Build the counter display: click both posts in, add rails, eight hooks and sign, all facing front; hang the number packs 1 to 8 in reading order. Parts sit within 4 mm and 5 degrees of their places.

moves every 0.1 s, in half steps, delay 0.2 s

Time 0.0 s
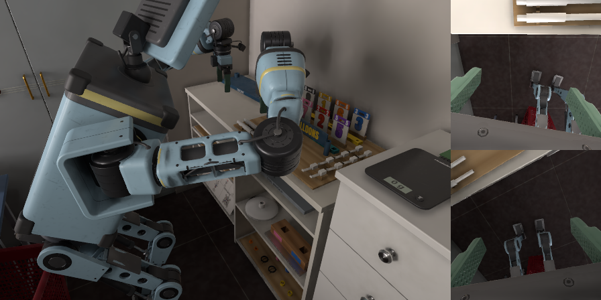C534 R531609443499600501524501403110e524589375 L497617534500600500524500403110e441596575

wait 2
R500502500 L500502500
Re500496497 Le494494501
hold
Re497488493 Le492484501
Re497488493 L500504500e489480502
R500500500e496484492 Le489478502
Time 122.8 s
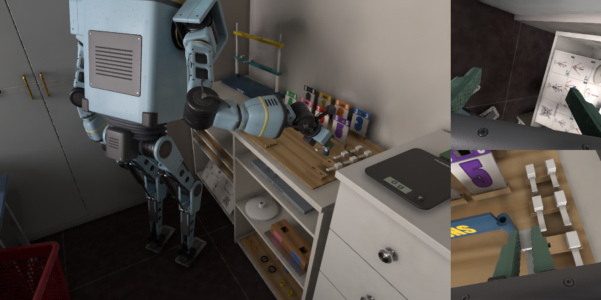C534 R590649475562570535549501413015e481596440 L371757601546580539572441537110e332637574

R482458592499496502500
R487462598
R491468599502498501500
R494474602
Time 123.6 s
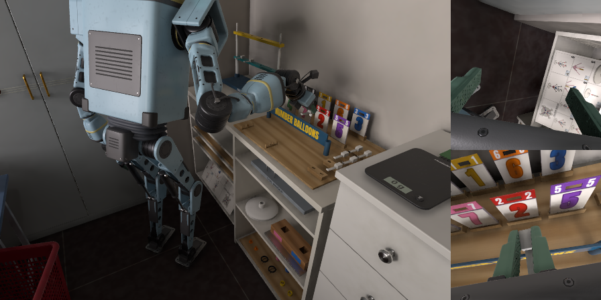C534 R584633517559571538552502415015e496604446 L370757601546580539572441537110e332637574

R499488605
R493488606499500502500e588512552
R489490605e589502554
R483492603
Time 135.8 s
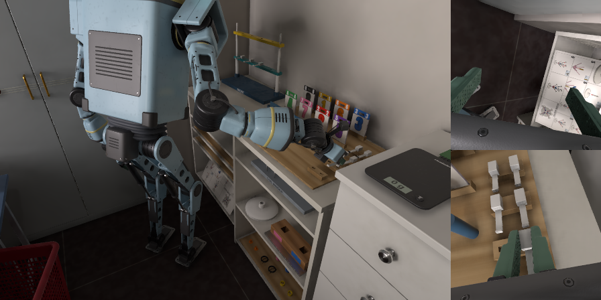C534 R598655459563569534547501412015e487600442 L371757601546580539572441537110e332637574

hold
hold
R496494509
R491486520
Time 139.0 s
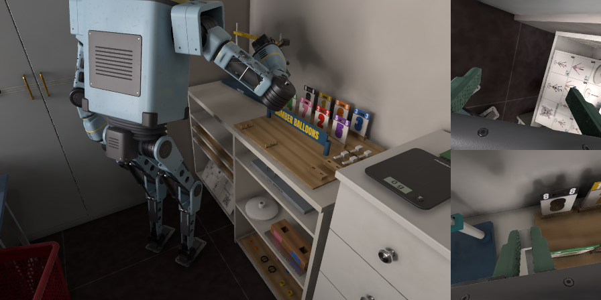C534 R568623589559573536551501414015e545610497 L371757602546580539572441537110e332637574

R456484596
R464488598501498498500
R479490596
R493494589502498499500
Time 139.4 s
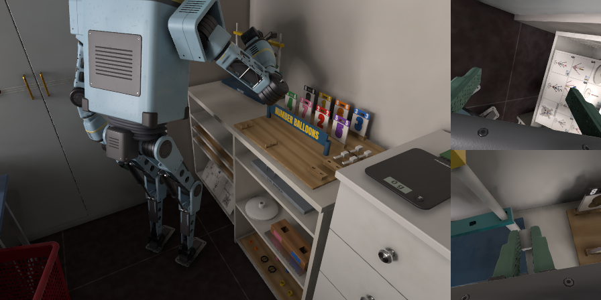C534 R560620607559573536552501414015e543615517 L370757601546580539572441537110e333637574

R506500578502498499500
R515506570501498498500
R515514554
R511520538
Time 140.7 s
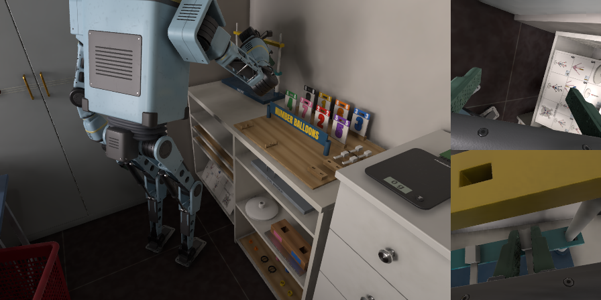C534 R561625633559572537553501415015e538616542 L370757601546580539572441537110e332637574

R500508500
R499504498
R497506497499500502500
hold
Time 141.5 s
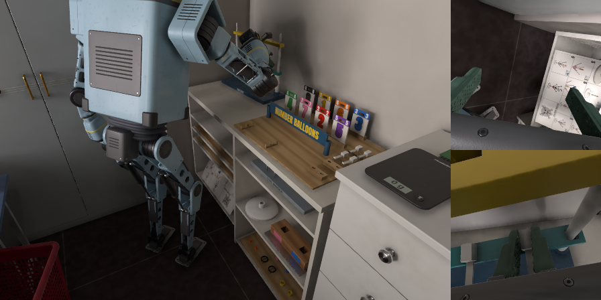C534 R561627633559571537553500415015e537616542 L371757601546580539572441537110e332637574

R500512500
R500508500
hold
hold
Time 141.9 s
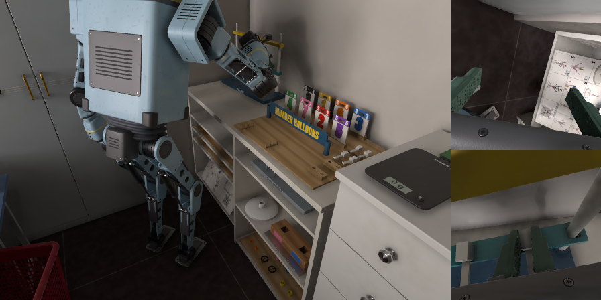C534 R561630633559571538553500415015e537617541 L371757601546580539572441537110e332637574

hold
R500504500498500499515
hold
R500502500499500502500
R500502500
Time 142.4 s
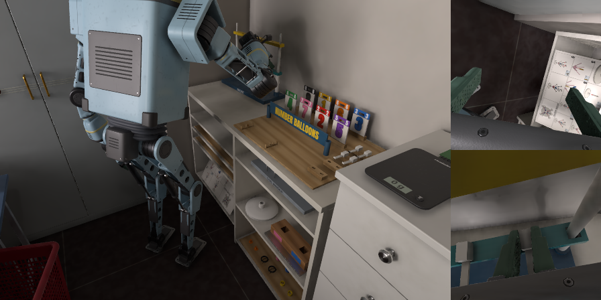C534 R561630633560571537553500415019e537617541 L370757601546580539572441537110e332637574

R497496497
R489488493
R484478490
R481476485
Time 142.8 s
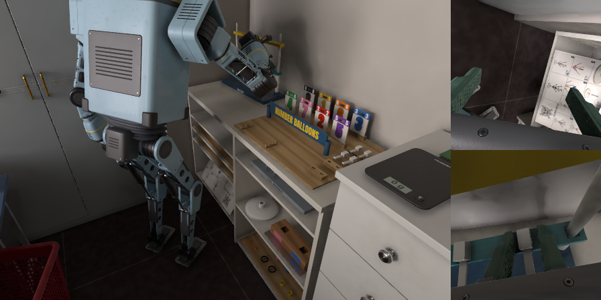C534 R560630633559572537553500415030e537617541 L371757601546580539572441537110e332637574

R487480478
R498490467
R508498453
R514504440500502500500
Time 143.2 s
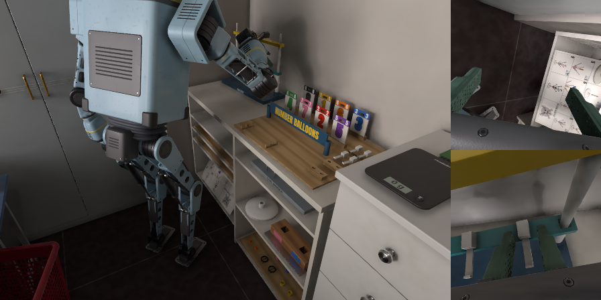C534 R557625629559571538553500415030e538617538 L370757601546580539572441537110e332637574

R519506426e522494425
R524510415500502500500e524488409
R529510406499502502500e522482398
R530512402499502502500
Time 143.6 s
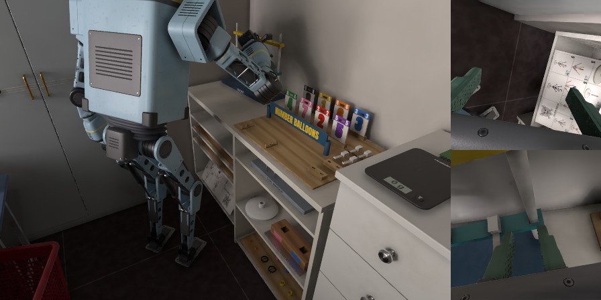C534 R560626614560571537553500415030e542617521 L370757601546580539572441537110e332637574

R530512400
R530512400500502500500
R530512409e514428390
R527510422500502500500e514420408
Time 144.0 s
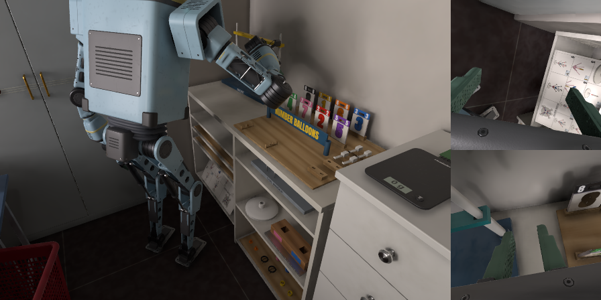C534 R566628595560571537552501415030e545612503 L371757601546580539572441537110e332637574

R522508431e501438424
R520510433e474480427
R523510429e442522429
R527510422e421542430
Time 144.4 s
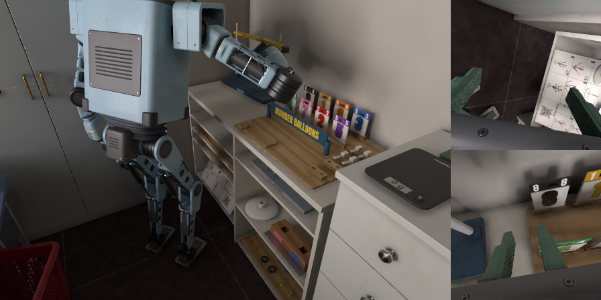C534 R571630578560571536551501414030e547597481 L371757601546580539572441537110e332637574

R531512413e415534428
R532512403
R529508398501502498500
R527506397
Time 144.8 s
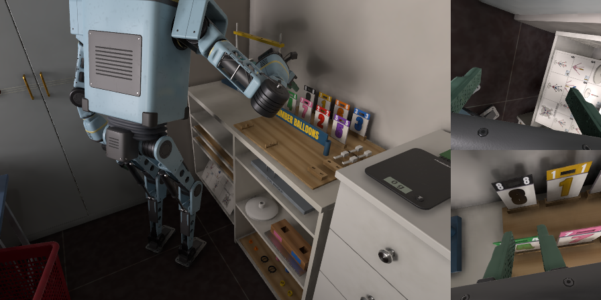C534 R577633559559572537552501414030e527603461 L371757601546580539572441537110e332637573

R522504398
R521504398498502499500
R519504397
R514504398
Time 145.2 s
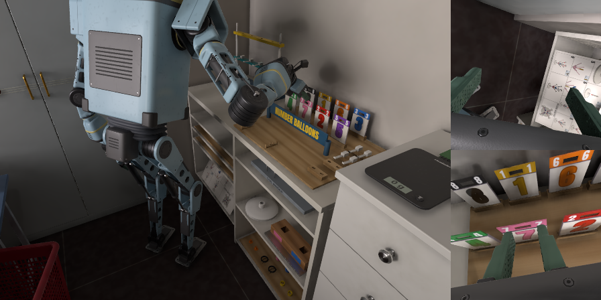C534 R582634539560571537551502414030e513600450 L371757601546580539572441537110e332637574

R512502398
R512502398501502498500e436476475
R515504396e434506491
R515508396498502499500e445514498
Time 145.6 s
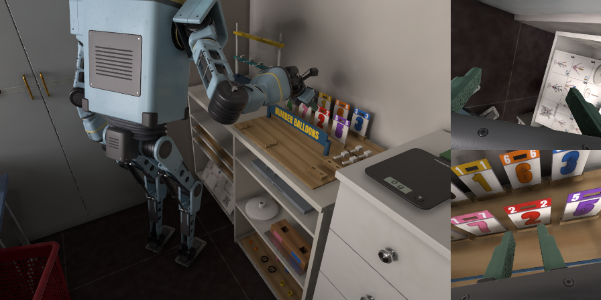C534 R586634517560571536551501414030e498592441 L370757601546580539572441537110e332637574

R516514399e460512502
R519520402e474500497
R523528411500502500500
R527536422
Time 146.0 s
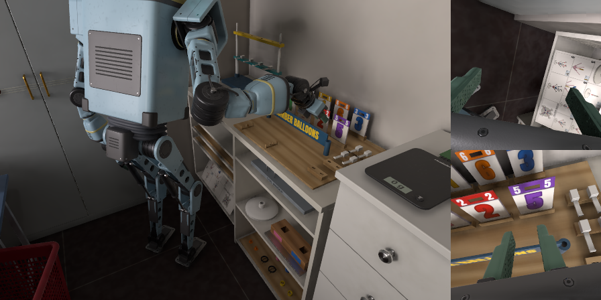C534 R589636494561571536550501413030e486593439 L370757601546580539572441537110e332637574

R533546438501502498500
R539552454
R538552473501502498500
R536548489
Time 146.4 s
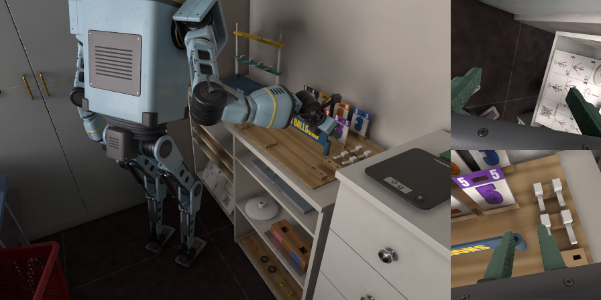C534 R596643477562570535549501413030e487593439 L370757601546580539572441537110e333637574

R529536499
R521524506
R511514505
hold
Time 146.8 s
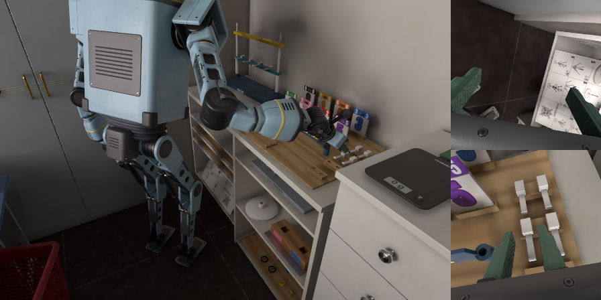C534 R604654473563569535548501412030e495600444 L371757601546580539572441537110e333637574

hold
hold
R507508506
R514516510499500502500
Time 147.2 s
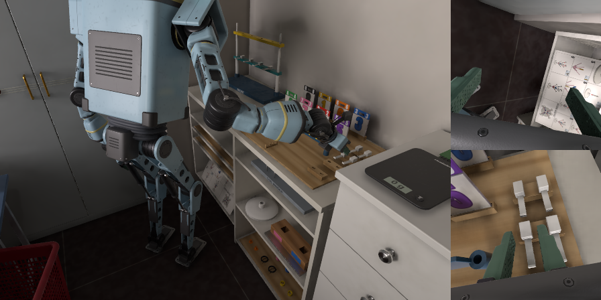C534 R605655474563569535548501412030e495600444 L370757601546580539572441537110e333637574

R516518510
R513516507
R511514507
R507510504
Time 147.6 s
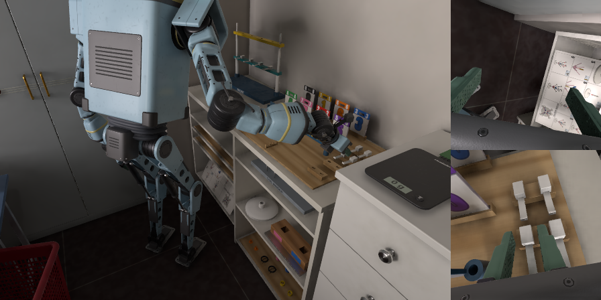C534 R608659476563570535548501412030e499602446 L371757601546580539572441537110e333637574

R505506503
hold
hold
hold
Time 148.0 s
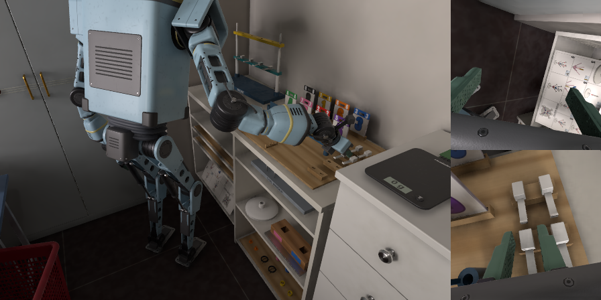C534 R610660476563570535548501412030e500603447 L370757601546580539572441537110e333637574

R500500500500500500470
hold
hold
hold
R500496500
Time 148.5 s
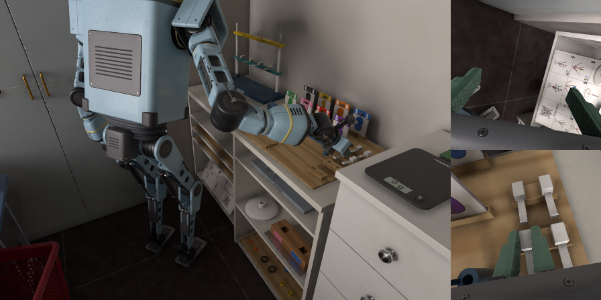C534 R610660476563570535548501412015e500603447 L370757601546580539572441537110e333637574

R500490500
R500484500
R500480500
R500478500
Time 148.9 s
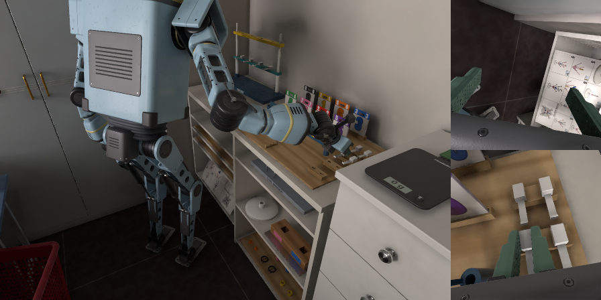C534 R610658476563570535548501412015e500602446 L371757601546580539572441537110e333637574

R500476500
R500480500
hold
hold
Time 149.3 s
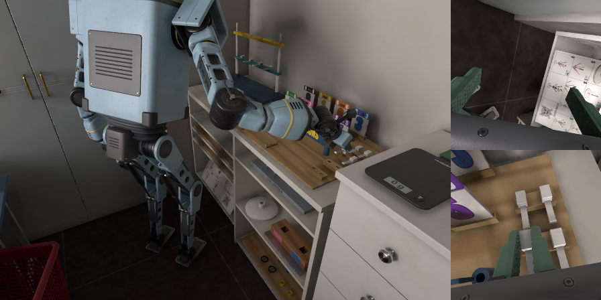C534 R609654476563570535548501412015e500600445 L371757601546580539572441537110e333637574

R501500498
hold
R500500500e497508503
Re492530514
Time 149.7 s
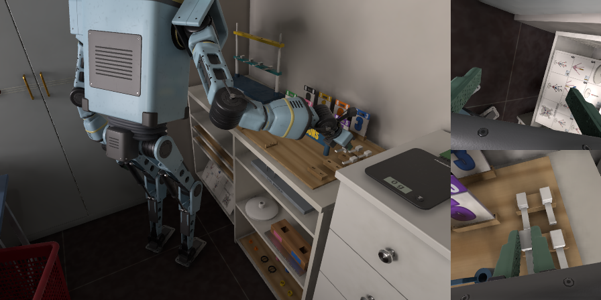C534 R609653476563570535548501412015e500599445 L371757601546580539572441537110e333637574

Re490542522
Re491544525
R501502502e491542527
R501498504e494534523
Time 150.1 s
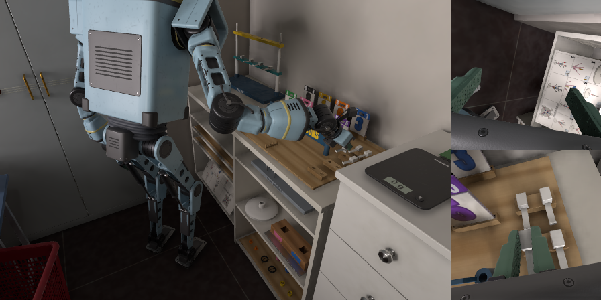C534 R609653476563570535548501412015e498605447 L371757602546580539572441537110e333637574

R499488512e497516512
R496478522e498502501
R495466534
R492458546
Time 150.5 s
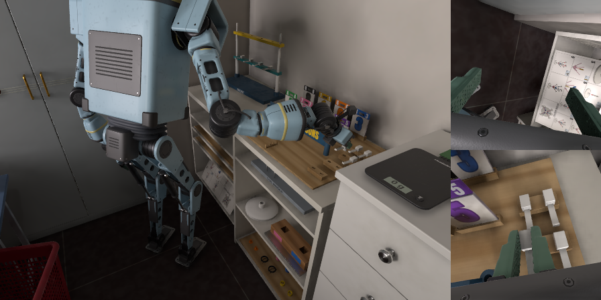C534 R609652478563570535548501412015e497611452 L370757601546580539572441537110e332637574

R491452558499498502500
R490446570
R488444579
R485446587
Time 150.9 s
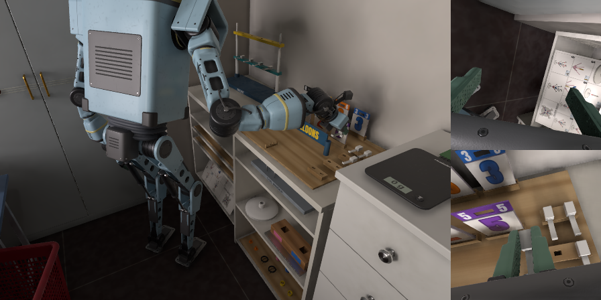C534 R607640491562570535548501413015e498610451 L370757601546580539572441537110e333637574

R486452592500498500500
R486456593
R483460597502498501500
R482466599
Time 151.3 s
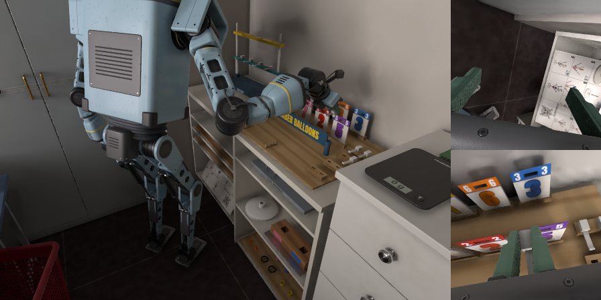C534 R604631508562571535549500413015e503610452 L370757601546580539572441537110e333637574

R482472601
R480474600
R480478600
R478480602e567486536
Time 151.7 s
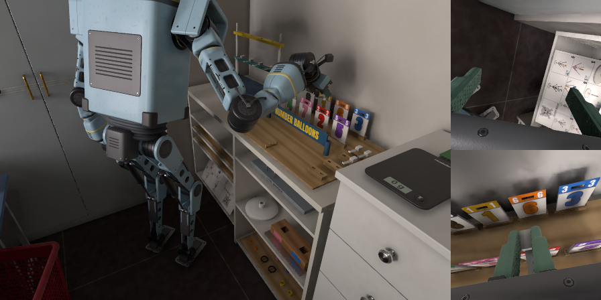C534 R600623530561571536549501413015e513610457 L370757601546580539572441537110e333637574

R476478601
R472478598499498502500
R468476599
R464474598
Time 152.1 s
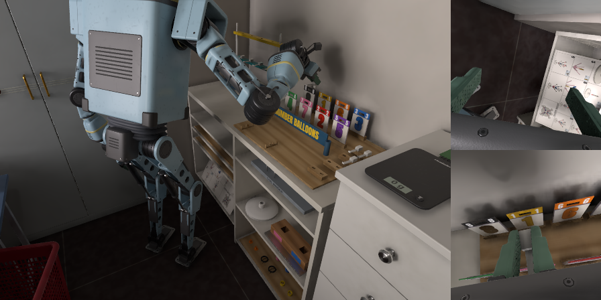C534 R593618555561571535550501413015e531607469 L371757601546580539572441537110e332637574

R463472596502498501500e573450560
R460472591e568446563
R461474577e554458564
R464476567e534488569
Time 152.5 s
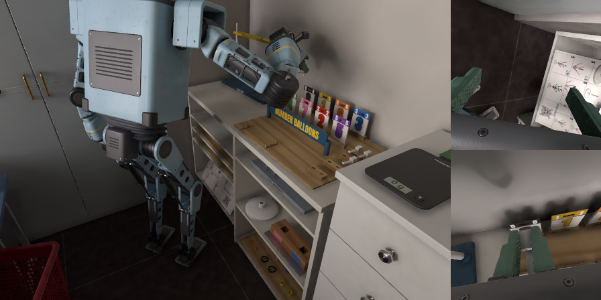C534 R586613573561571535550501413015e544600479 L371757601546580539572441537110e332637574

R462476567e518520581
R457474571499496502500e510534598
R451470576e507534609
R446466579e500526618
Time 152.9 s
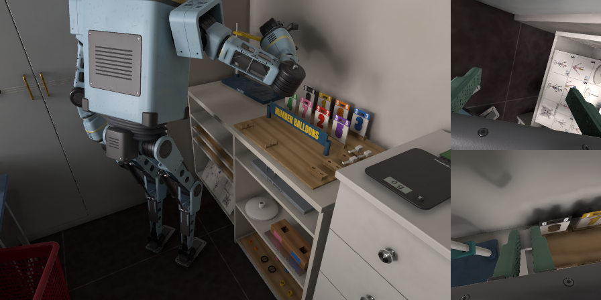C534 R578608588560572535550501413015e552596494 L370757601546580539572441537110e333637574

R443466582501498498500
R442464586
R444470587500498500500
R446470587
